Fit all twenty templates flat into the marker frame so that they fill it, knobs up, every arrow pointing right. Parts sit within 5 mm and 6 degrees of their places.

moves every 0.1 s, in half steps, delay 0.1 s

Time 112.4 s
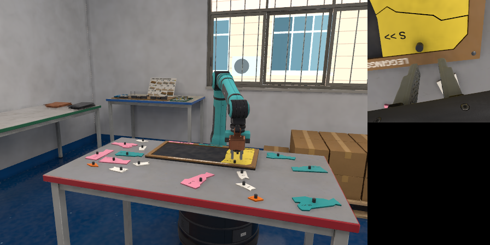C512 R563606548500600500598500479029

R509504422
R506504454
R503502479
hold
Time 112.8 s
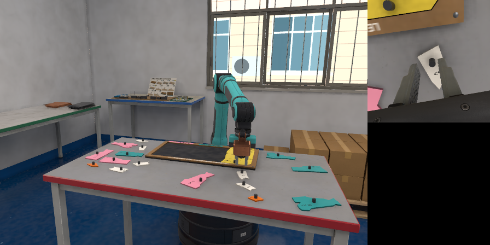C512 R564607533500600501597500477029

R500498498
hold
hold
R500518500500502500500
R500538500
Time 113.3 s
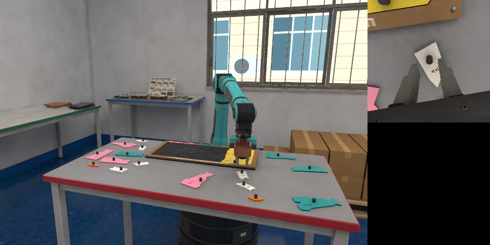C512 R565607531500600500597500477029

R500546500
R500538502
R499520502
R499508502
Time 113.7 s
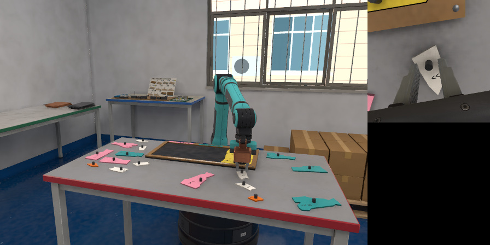C512 R565614531500600501597500476029

hold
hold
hold
R500498502500500500471
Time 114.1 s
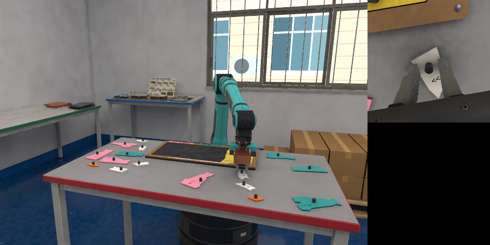C512 R565615531500600500597500476029

hold
hold
hold
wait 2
R499468502
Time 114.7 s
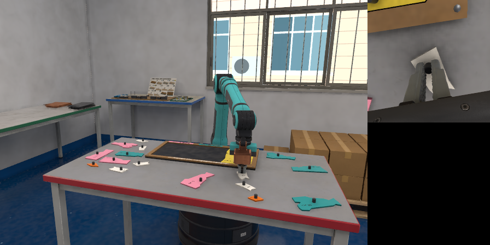C512 R565615531500600500597500476010

R499440504
R497432515
R496446534498504500500
R492464576500510500500
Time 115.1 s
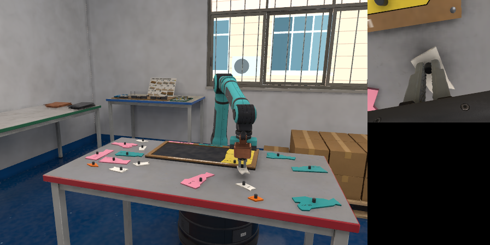C512 R565608532500600500597500476010

R490472618500516500500
R487476656500522500500
R486480675500524500500
R485486683500526500500
